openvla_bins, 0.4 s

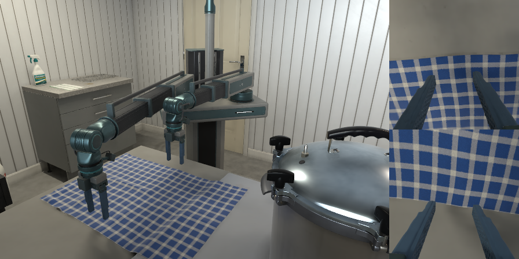R -298 254 852, 1 93 36, 85 18 -49, 56. L -83 128 1179, 0 94 35, 85 18 -49, 56. Camera 597, -1 -94 -35

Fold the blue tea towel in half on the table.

127 127 130 128 128 128 178 127 128 128 128 128 128 180
